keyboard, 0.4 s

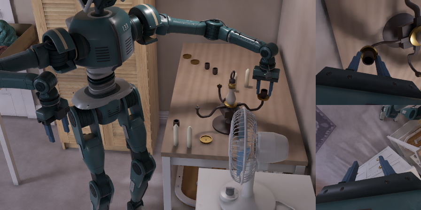R -384 858 1154, 7 100 -6, 58 1 81, 60. L 453 962 1570, 0 100 0, -93 0 37, 42. Base. Camera 1940, -2 54 84, 100 3 0

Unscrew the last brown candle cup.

L> d1 w1 e45
